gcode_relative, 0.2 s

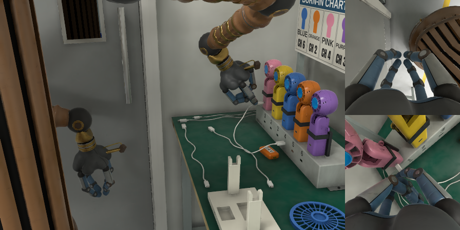R 779 114 909, 53 -27 -80, -71 37 -60, 0, tips 0 35 115, 4 -1 175, 0 -7 139, -9 -1 178. L 205 281 670, 16 0 -99, 34 -94 6, 16, tips 0 18 179, 18 0 178, 0 -18 179, -17 0 178. Base. Camera -193 -755 1386, 52 76 -38, 81 -58 -4

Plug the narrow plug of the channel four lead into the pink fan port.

T1 G91 G1 X0.8 Y0.4 Z-4.6
T1 M100 (index) 3.1 1.3 2.1
T1 M100 (ring) 2.7 1.3 -2.1
T2 G91 G1 X0.0 Y0.0 Z0.0 A0.0 B0.0 C0.0 S15.7
